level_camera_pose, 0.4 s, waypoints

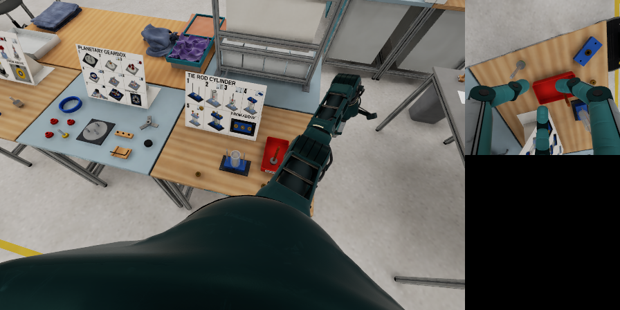R 386 620 482, 0 100 0, -89 0 -46, 44, tips 0 -31 152, 26 15 152, -26 15 152. Base. Camera 1720, 0 87 50, 100 0 0
R597655370500600500411500454044t500500500i500500500m500500500 B500500500

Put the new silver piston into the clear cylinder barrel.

R597655371 B527500500
